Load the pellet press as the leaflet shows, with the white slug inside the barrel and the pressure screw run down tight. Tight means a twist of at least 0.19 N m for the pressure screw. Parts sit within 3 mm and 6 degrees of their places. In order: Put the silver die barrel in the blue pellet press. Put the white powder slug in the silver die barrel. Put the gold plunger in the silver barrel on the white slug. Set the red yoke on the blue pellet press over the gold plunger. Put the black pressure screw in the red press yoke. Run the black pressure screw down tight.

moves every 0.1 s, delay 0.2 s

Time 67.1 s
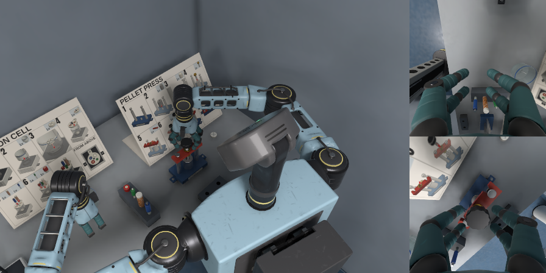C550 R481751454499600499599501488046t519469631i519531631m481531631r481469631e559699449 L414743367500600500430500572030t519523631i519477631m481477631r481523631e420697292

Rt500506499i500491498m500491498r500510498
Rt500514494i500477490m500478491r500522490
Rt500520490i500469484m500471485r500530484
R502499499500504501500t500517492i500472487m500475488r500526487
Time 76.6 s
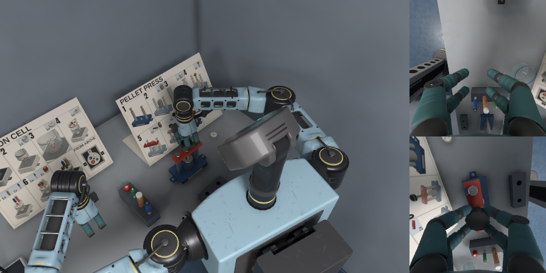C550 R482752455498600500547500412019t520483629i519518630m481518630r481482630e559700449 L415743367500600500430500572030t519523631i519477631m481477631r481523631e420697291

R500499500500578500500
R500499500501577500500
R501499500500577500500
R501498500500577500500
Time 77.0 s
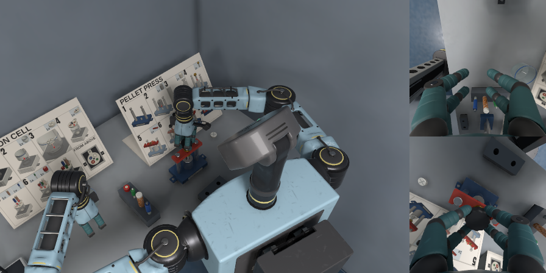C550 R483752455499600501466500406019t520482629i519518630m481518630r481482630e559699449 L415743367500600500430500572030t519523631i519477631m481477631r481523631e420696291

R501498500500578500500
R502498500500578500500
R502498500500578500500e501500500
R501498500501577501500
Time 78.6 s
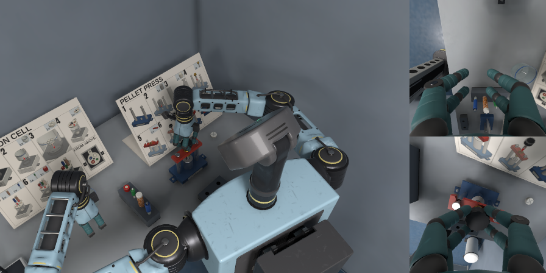C550 R481753453501600498552501585019t520482629i519518630m481518630r481482630e558704449 L415743367500600500430500572030t519523631i519477631m481477631r481523631e420696291

R500498499501553500500
R500498500501535500500
Rt498524489i501460473m501460472r501541471
Ri501460473m501460472r501541471
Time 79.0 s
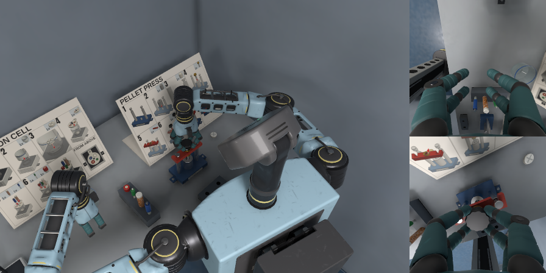C550 R481753454500600498594501533019t520482629i519518630m481518630r481482630e558706448 L415743367500600500430500572030t519523631i519477631m481477631r481523631e420696291

Ri501460473m501460472r501541471
Ri501460473m501460472r501541471
Ri501460473m501460472r501541471
R501498499t499516493i501471485m501471484r501530484
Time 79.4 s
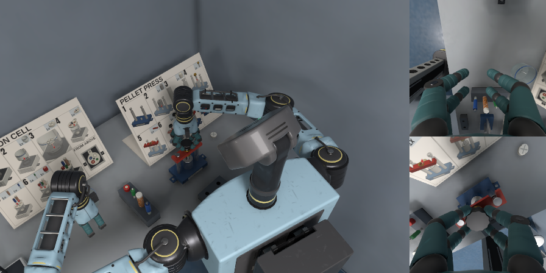C550 R481753454500600498597500522019t519482629i519518630m481518630r481482630e558706448 L415743367500600500430500572030t519523631i519477631m481477631r481523631e420696291

R501499499500498501500t500504499i500493498m500493498r500508498
R502499498500495501500t500498500i500502500m500502500r500498500
R502499498500489501500t500496500i500503500m500503500r500497500
R502498498500481500500t499493500i500506500m500507500r500493500
R502499498500468500500t499489501i500510500m500511500r500489500
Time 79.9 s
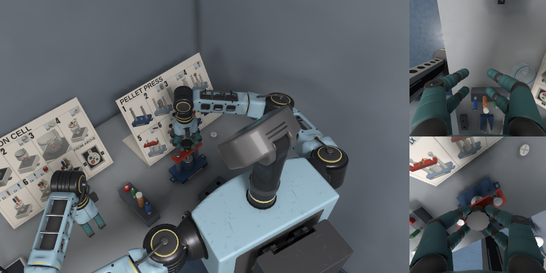C550 R481753454500600498597501525024t520480630i519521630m481520630r481480631e558706448 L414743367500600500430500572030t519523631i519477631m481477631r481523631e420696291

R502499499500455500500t499488501i500511500m500512500
R502499499500441500500t499494501i500506500m500506500r500494500e500494501
R502499500500430500500m500502501
R501499500500424501500
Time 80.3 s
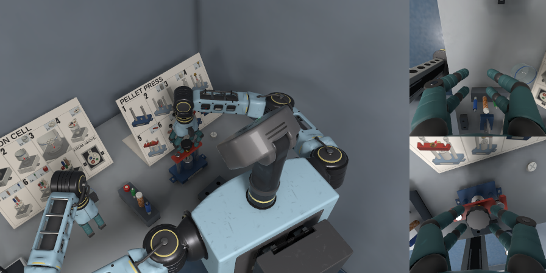C550 R481753453500600498582501557045t519469630i519531631m481531630r481470631e559706449 L414743367500600500430500572030t519523631i519477631m481477631r481523631e420696291

R501500500500421501500
R501500500500420501500e501494501
R501500500500419500500
R502499500501419500500
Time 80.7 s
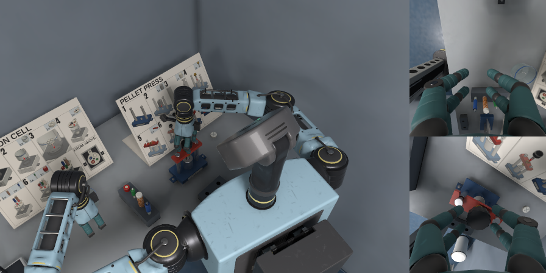C550 R481753452501600499516501599046t518469631i519531630m481531631r481469631e559704449 L414743367500600500430500572030t519523631i519477631m481477631r481523631e420696291

R501499499500419500500
R501499499500419500500
R501500499500419500500e500495500
R502500499500419500500
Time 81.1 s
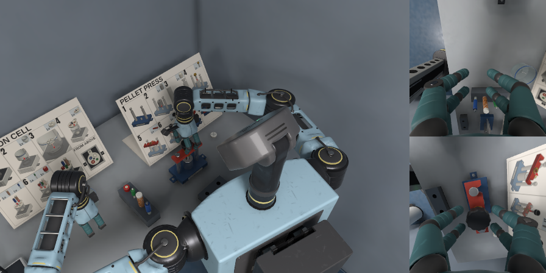C550 R483753452501600501434501575046t518469631i519531630m481531631r481469631e559703449 L414743367500600500430500572030t519523631i519477631m481477631r481523631e420696291

R502500500500419500500
R502499500500420500500
R502499500500420500500
R502499500500420500500e499496500
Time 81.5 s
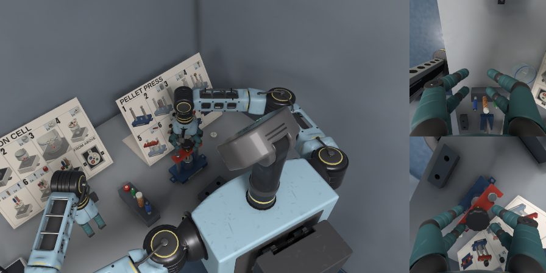C550 R484753453500600501400500498046t518469631i519531630m481531631r481469631e559702449 L414743367500600500430500572030t519523631i519477631m481477631r481523631e420696291

R502499499501419500500
R502499499501419500500
R502499499501419500500
R501499499500419500500e500495500
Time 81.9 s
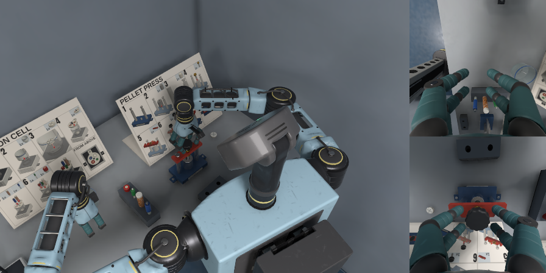C550 R484753454499600501437501422046t518469631i519531630m481531631r481469631e559701449 L414743367500600500430500572030t519523631i519477631m481477631r481523631e420696291

R501499499500419500500
R501499500500419500500
R502500500500420500500
R502500500500420500500
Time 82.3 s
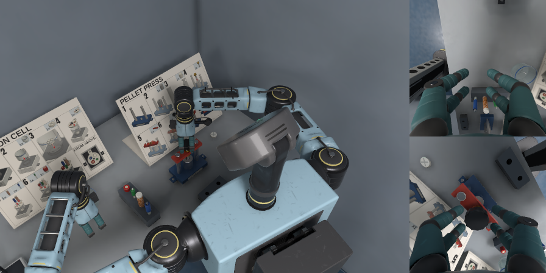C550 R483752455498600500519501402046t518469631i519531630m481531631r481469631e559700450 L414743367500600500430500572030t519523631i519477631m481477631r481523631e420697291

R501500500501423500500e498498499
R501499500501431500500 Le500496501
R501499500500445500500
R502499500500465500500
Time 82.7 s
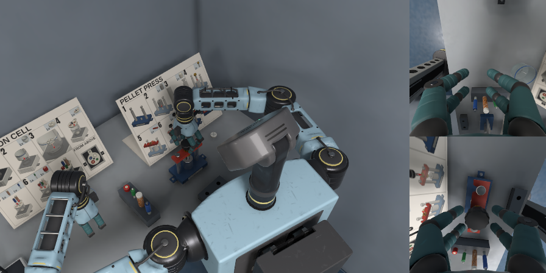C550 R481752455499600499587501450046t518469631i519531630m481531631r481469631e559700449 L414743367500600500430500572030t519523631i519477631m481477631r481523631e420697292

hold
hold
hold
hold
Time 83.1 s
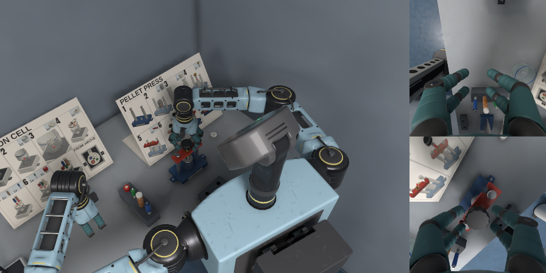C550 R481752454499600499599500487046t518469631i519531630m481531631r481469631e559700449 L414743367500600500430500572030t519523631i519477631m481477631r481523631e420696291

R501500499
hold
hold
R501500499
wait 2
Rt500502501i500498501m500497500r500502501
Rt500511501i500489501m500488500r500511501
Rt500512500r500512500
Rt500509500i500491500m500492500r500509500
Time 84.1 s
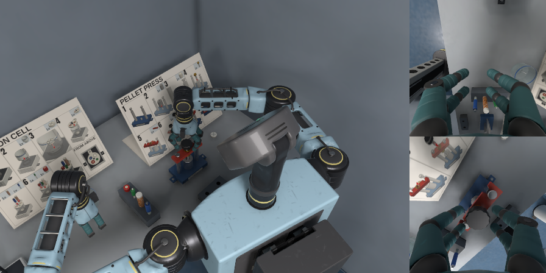C550 R481752454499600499599501487046t518469631i519531631m481531631r481469631e559700449 L414743367500600500430500572030t519523631i519477631m481477631r481523631e420696291

Rt500510496i500484495m500484495r500516495
Rt500520491i500471486m500471486r500528486
Rt500521490i500469484m500469484r500529485
R501499499500510501500t500519492i500470485
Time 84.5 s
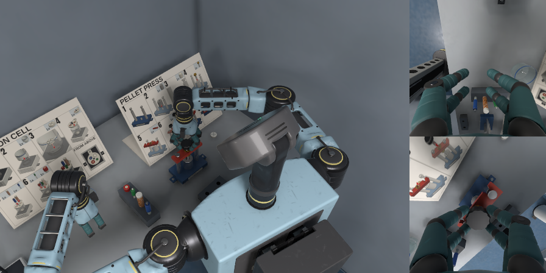C550 R481752454499600499599501487027t518479631i519522631m481521631r481480631e559700449 L414743367500600500430500572030t519523631i519477631m481477631r481523631e420696291

R500499500500523501500t499519492i500469484m500469484r500529485e499496500
R500499500500543501500t499519492m500469483
R500499501500559500500r500530484
R500499501500570500500t499521490i500466481m500466480r500533481
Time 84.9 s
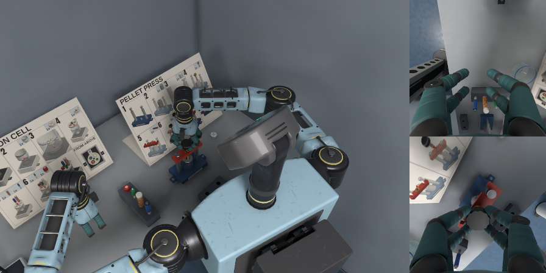C550 R481753454499600499598501479022t519482629i519520630m481519630r481482630e559700449 L415743367500600500430500572030t519523631i519477631m481477631r481523631e420696291

R500499501500576500500t499524488i500462477m500462476r500537477
R501499500500578500500t499527486i500458472m500459472r500540473
R501499500500580500500m500458471r500540472e498502499
R501499500500580500500
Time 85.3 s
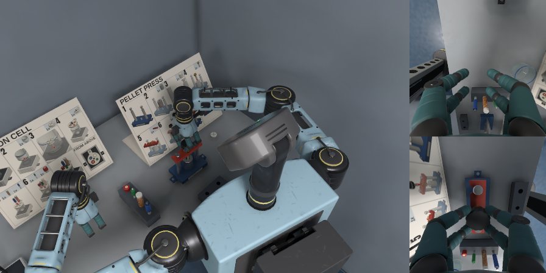C550 R482753455498600499563501422021t519482629i519520630m481518630r481483630e559700449 L415743367500600500430500572030t519523631i519477631m481477631r481523631e420697292

R501499499500580500500m500459472
R501499499500579500500e500499500
R501499499500579500500
R501499499500579500500
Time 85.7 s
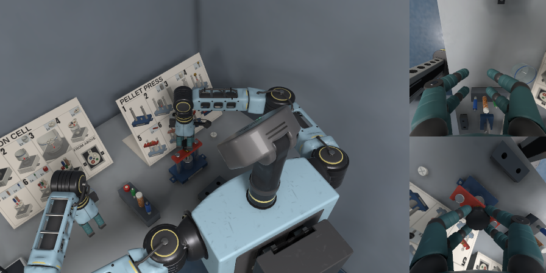C550 R483753455499600501482501402021t520482629i519519630m481518630r481483630e559701449 L414743367500600500430500572030t519523631i519477631m481477631r481523631e420696291

R501499499500580500500t499526487i501459473r501539473
R501499499500580500500
R500499499500580500500i501460473m501460473r501539473
R500499499500579500500e499500499
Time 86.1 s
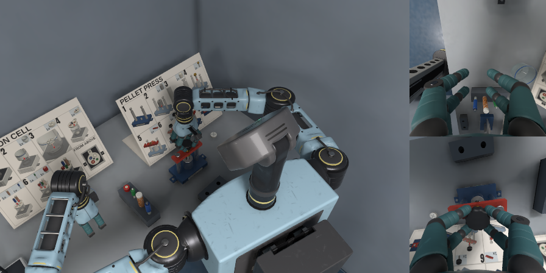C550 R483753454500600501414501449020t520482629i519519630m481518630r481482630e559701449 L414743367500600500430500572030t519523631i519477631m481477631r481523631e420697291

R500499498500579500500
R500498498500579501500
R499498498500580501500
R499499498500580501500
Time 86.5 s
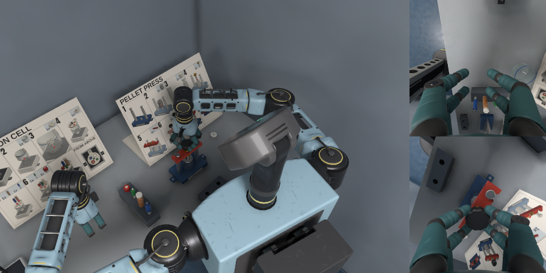C550 R483753453501600501405501531020t520482629i519519630m481517630r481482630e558702449 L415743367500600500430500572030t519523631i519477631m481477631r481523631e420697291

R499499498500580501500e498504499
R499499498500579501500
R499499499500579501500
R499499499500579501500e498504499
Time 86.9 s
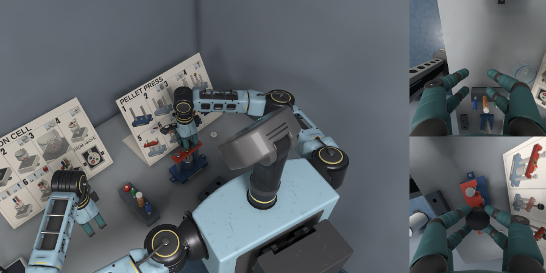C550 R482753452502600500462501592020t520482629i519519630m481517630r481482630e558704449 L415743367500600500430500572030t519523631i519477631m481477631r481523631e420696291

R499500499500579501500t498525488i501460474m501460473r501539474
R499500499500572501500i501460474m501460473r501539474
R499500500500562501500i501460474m501461473r501539474
R499500500500544501500i501460474m501461473r501539474e499501500
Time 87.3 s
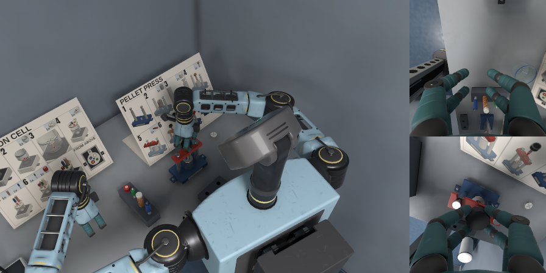C550 R481754453501600498545501589020t520482629i519519630m481518630r481482630e558705449 L415743367500600500430500572030t519523631i519477631m481477631r481523631e420696291

R499499500500526500500t498524488i502460474m502461474r502539474
Ri502460474m502461474r502539474
Ri502460474m502461473r502539474
R500499500501501501500i502460474m502460473r502539474
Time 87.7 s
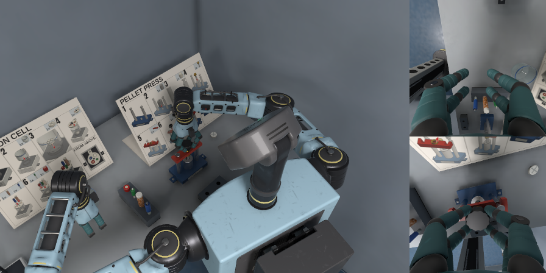C550 R481754453500600498585501552020t520482629i519519630m481518630r481482630e558706448 L415743367500600500430500572030t519523631i519477631m481477631r481523631e420696291

Rt498525488i502460474m502460473r502539474
Ri502460473m502460473r502539473
Ri502460473m502460473r502539473
Rt499523489i502463477m502463476r502536477
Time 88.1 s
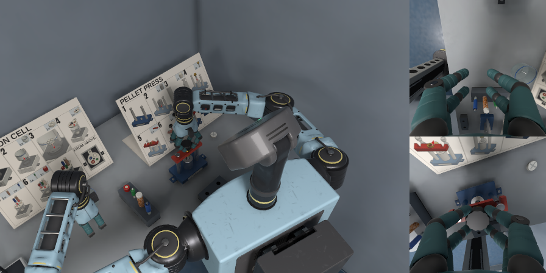C550 R481754453500600498587501549020t520482629i519519630m481518630r481482630e558706448 L415743367500600500430500572030t519523631i519477631m481477631r481523631e420696292

R500500499t499511496i501481492m501481492r501518492
R500500499500497501500t500499500i500501500m500501500r500499500
R500500498500493501500t500497500i500502500m500503500r500497500
R501499498500486500500t500495500i500504500m500504500r500496500
R501499498500474500500t499490501i500508500m500510500r500489500
R501499499500462500500t499488501i500509500m500511500r500488500
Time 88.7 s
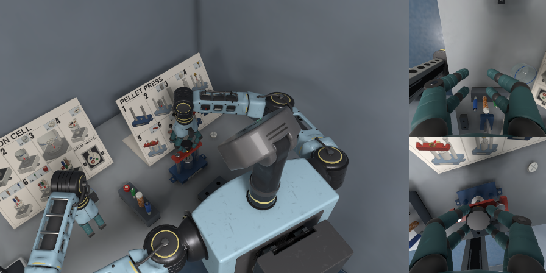C550 R480754453500600498586501552026t520480629i519523630m481521630r481480630e558706449 L414743367500600500430500572030t519523631i519477631m481477631r481523631e420696292

R501499499500447500500t499492501i500509500m500511500r500492501
R502500500500435501500i500504501m500504501e500495501
R502500500500427501500i500501501
R502499500500423500500m500498500
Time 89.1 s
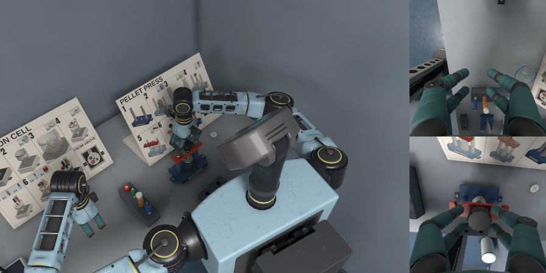C550 R480754452501600498557501582046t519469630i519532630m481532631r481470630e558705449 L414743367500600500430500572030t519523631i519477631m481477631r481523631e420696291

R502499500500422500500i500499500
R502499500500421500500m500499500
R502499500500421500500e500496500
R502499500500421500500
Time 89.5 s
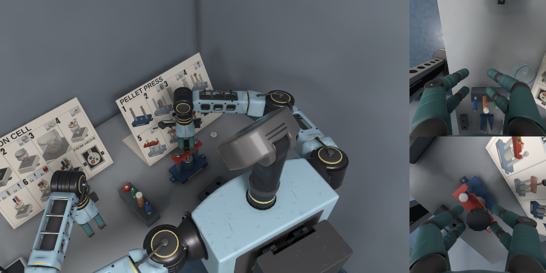C550 R482754452502600499478501598046t519469631i519532631m481531631r481469631e558704449 L414743367500600500430500572030t519523631i519477631m481477631r481523631e420696291

R502499500500428500500
R502500499500438500500
R502500499500456500500
R502500499500474500500
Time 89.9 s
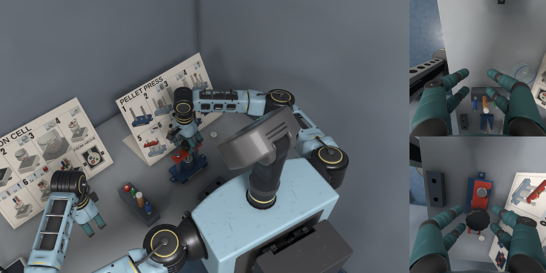C550 R483753452501600501414501550046t519469631i519531631m481531631r481469631e559703449 L414743367500600500430500572030t519523631i519477631m481477631r481523631e420696291

hold
hold
hold
hold
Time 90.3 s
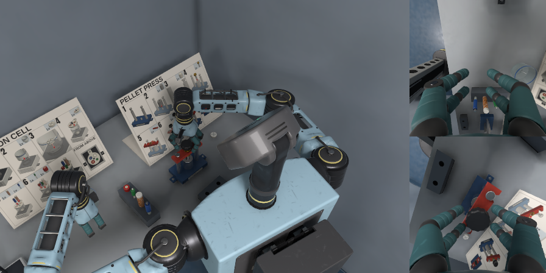C550 R483754452501600501403501522046t519469631i519531631m481531631r481469631e559703449 L414743367500600500430500572030t519523631i519477631m481477631r481523631e420696291

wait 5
R502499500t500508501i500492500m500492500r500508500
Rt500511501i500488500m500488500r500512500e500497500
Rt500512500i500488500m500488500
Rt500506498i500491498m500491498r500509498
Rt500514494i500477490m500476490r500523490
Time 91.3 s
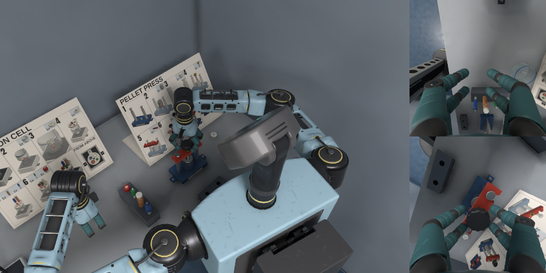C550 R483754452501600501402501522035t519475631i519526631m481526631r481475631e559703449 L414743367500600500430500572030t519523631i519477631m481477631r481523631e420696291

Rt500521490i500466482m500464481r500535482
R501499499500504501500t500519492i500469484m500467483r500532483
R501498500500516501500r500532483
R501498500500530501500
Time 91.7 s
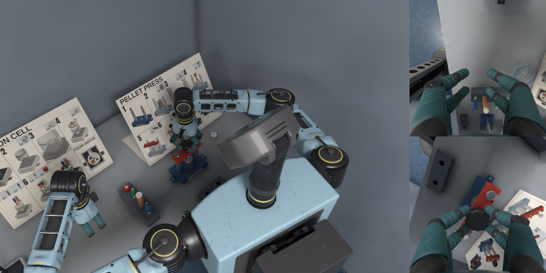C550 R483754452501600501402501522020t519482629i519518630m481520630r481480630e559702449 L414743367500600500430500572030t519523631i519477631m481477631r481523631e420696291

R501499500500541500500r500532483
R501499500500547500500e498499500
R500499500500550500500t499519492i500467482m500466481r500536480
R501498501500551500500t498522489i500463477m500462476r500539475
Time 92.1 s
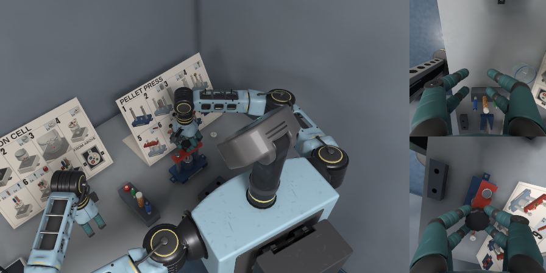C550 R483754452501600501411501545019t520483629i519518630m481519630r481480630e559703449 L414743367500600500430500572030t519523631i519477631m481477631r481523631e420696291

R500498501500552501500t498525487i500460473m500459472r500543471
R501498501500552501500m500459472
R501498500500548501500r500543470
R501498500500543501500t499525487r500542471
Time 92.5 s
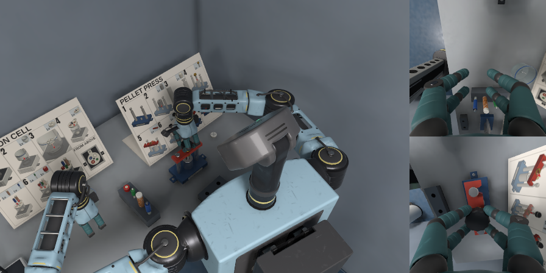C550 R482754452502600500447501585018t520483629i519517630m481519630r481481630e559703449 L414743367500600500430500572030t519523631i519477631m481477631r481523631e420697291

R501498500500536500500
R500498500500531500500
R500498500500527500500e498499499
R500498500501526500500
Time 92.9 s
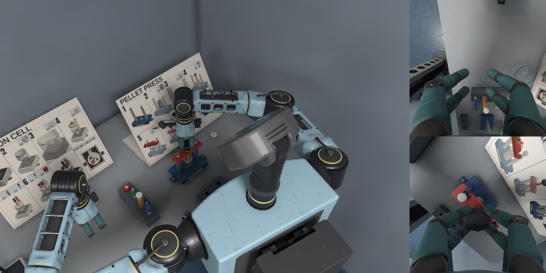C550 R481754452501600499493501600018t520483629i519517630m481518630r481481630e559704449 L415743367500600500430500572030t519523631i519477631m481477631r481523631e420697291

R500498501501524501500
R499499501501523501500
R499499501500521501500
R499499501500518500500
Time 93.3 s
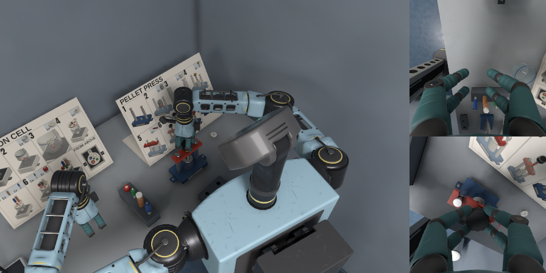C550 R481754453502600499522501598018t520483629i519517630m481518630r481481630e558705449 L415743367500600500430500572030t519523631i519477631m481477631r481523631e420696291

R499499501500513500500
hold
R499499501501503501500
hold
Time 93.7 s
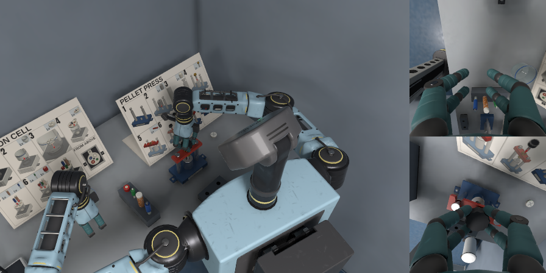C550 R481754453502600498541501591018t520483629i519517630m481519630r481481630e558705448 L415743367500600500430500572030t519523631i519477631m481477631r481523631e420696292

hold
R501500500500500500500
hold
hold
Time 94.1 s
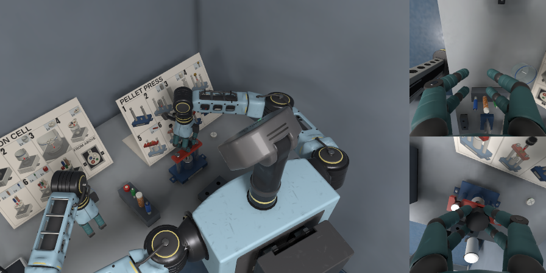C550 R481754453502600498543501590018t520483629i519517630m481519630r481481630e558705448 L415743367500600500430500572030t519523631i519477631m481477631r481523631e420696292

hold
hold
R501500500500500500500
Rt498524488i501461473m501459472r501542471
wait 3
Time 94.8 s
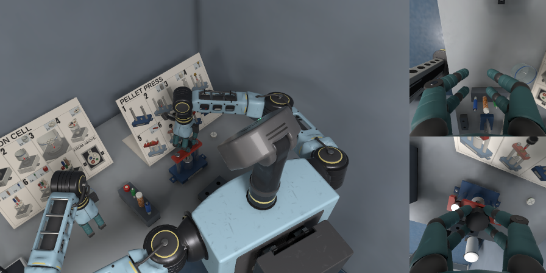C550 R481754453502600498543501590018t520483629i519517630m481518630r481481630e558705448 L414743367500600500430500572030t519523631i519477631m481477631r481523631e420696292

Ri501461473m501459472r501542471
Ri501461473m501459472r501542471
Ri501461473m501459472r501542471
R501499500t499517493i501470483m501468483r501533482
R500498500501499501500t500505499i500490497m500490497r500510497
R499498501501498502500t500499500i500501500m500501500r500499500
R499498501501497502500t500497500i500503500m500503500r500497500
R499496500501497501500t499495500i500506500m500506500r500495500
R500487498t499487501i500514500m500513500r500489500
R503476496500500500500t499486501m500513500r500488500
